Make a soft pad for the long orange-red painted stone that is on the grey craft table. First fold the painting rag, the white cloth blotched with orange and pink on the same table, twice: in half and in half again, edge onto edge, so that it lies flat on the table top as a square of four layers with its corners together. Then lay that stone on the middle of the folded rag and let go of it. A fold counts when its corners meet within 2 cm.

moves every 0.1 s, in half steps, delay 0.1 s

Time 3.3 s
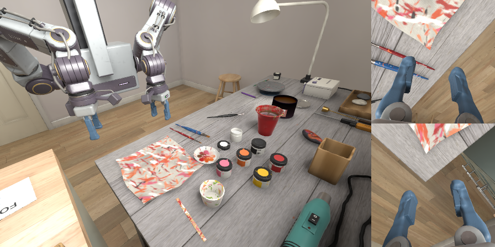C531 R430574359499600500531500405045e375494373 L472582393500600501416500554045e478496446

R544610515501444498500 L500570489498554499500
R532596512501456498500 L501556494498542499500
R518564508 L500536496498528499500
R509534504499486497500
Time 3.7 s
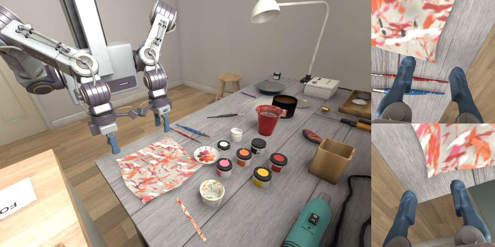C531 R437591362499600500558501419045e387501371 L473592391500600500436500577045e479501441

hold
hold
hold
R500502500500500500500
R503504499 L501502498
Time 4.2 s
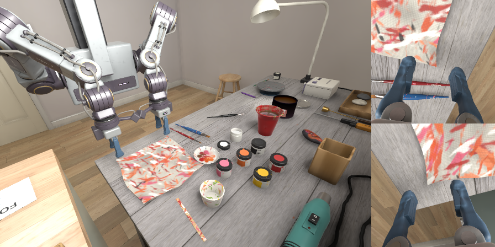C531 R438594362500600500561500421045e389503370 L473594391500600500439500579045e479502440

R512516499 L503516493
R522532499 L508530488
R526542501 L508542486502500501500
R526546501500502500500 L508546486
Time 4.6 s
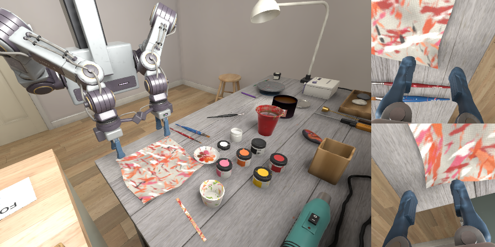C531 R439596362500600500561500421045e391504370 L473596390500600500439500579045e479503438

R517540501 L505540489
R509532500 L502530495
R503522499 L501520498
R500514500 L500514500
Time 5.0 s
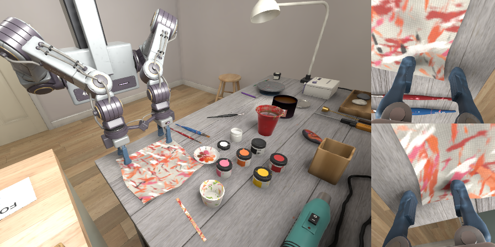C531 R443602362500600500560500420045e396509370 L474602388500600501439499579045e479508434

R500510500 L500510500
R500508500500500500491 L500508500500500500491
R503506497 L502506496
R504504495500500500482 L505504494500500500482
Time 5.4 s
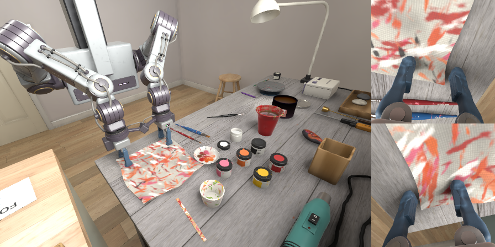C531 R443604362500600500560500420045e396510369 L474604388500600501439499579045e479509434

R506504492 L506502492
R505504494502498501490 L506502492500500500490
R505504494502500501490 L505504494500500500490
R505504494502500501490 L506504492500500500490
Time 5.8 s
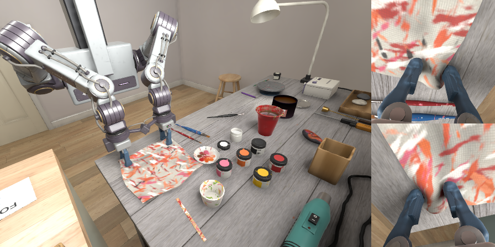C531 R444604361500600500560500420027e397511369 L475604387500600500439500579027e479510433

R507504490500500500490 L507504490500500500490
R507504490500500500490 L507504490500500500490
R506504492500500500491 L506504492500500500490
R506504492500500500492 L506504492500500500491
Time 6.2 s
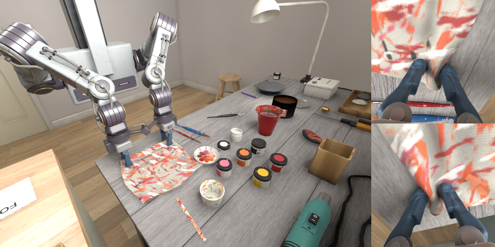C531 R445604359500600500561500420017e397512369 L476604385500600500439500579019e479510432

R504504491499500502491 L506504492500500500491
R502504495501500503494 L503504497502500501493
hold
R497504501500500500500
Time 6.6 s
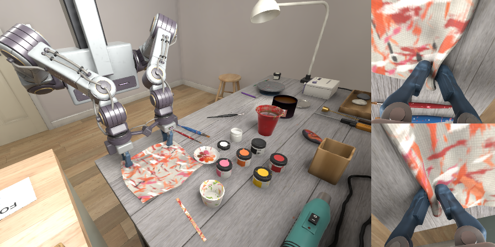C531 R446605358500600500561500420005e398512370 L477605384500600500439500579006e479511432

hold
hold
hold
hold
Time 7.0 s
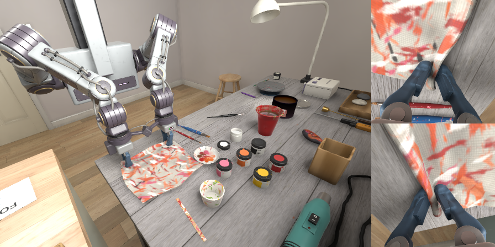C531 R446605358500600500561500420005e398512370 L477605384500600500439500579005e478511432

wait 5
R491498511 L491498511
R481494522 L483494523
R470490537 L473490536
R467488544 L467488544
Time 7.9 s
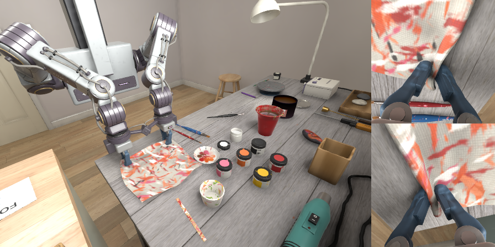C531 R444604360500600500561500420005e398512370 L476604386500600500439500579005e479510432

R469484539 L469484541
R478480530 L478482530
R496470505 L496470505
R516458479 L514458478
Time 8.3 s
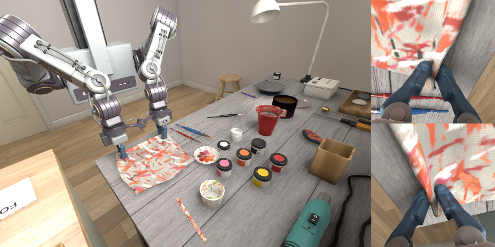C531 R440602366500600500560500420005e394507370 L471602392500600500439500579005e479506436

R531446455 L532446453
R541442439 L542442436499502502500
R548456427 L550456424
R551478422 L552476418
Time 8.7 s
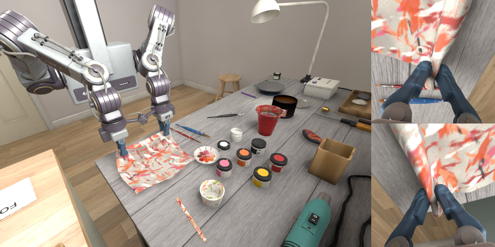C531 R444594359500600500560500420005e394505372 L476594385500600501439499580005e477504436

R548506427500500500500 L549504421
R540524437 L541524433
R525526459 L527526455
hold
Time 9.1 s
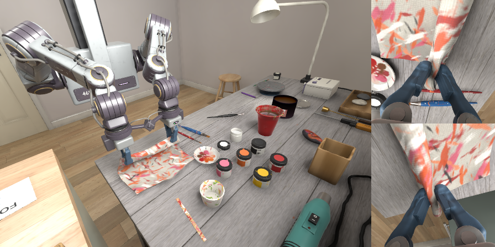C531 R452594348499600501560501420005e400511373 L484594373499600501440499580005e474511429

R506510492
L502504496
L501502498499500497500
hold
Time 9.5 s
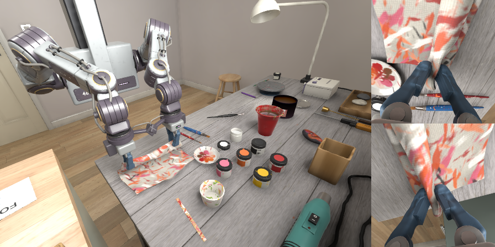C531 R453595346500600500561500420005e402514372 L485595371499600500440499580005e473514427

hold
hold
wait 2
R514510493500494500500 L512512499500492500500
R528518486500488500500 L522522495500486500500
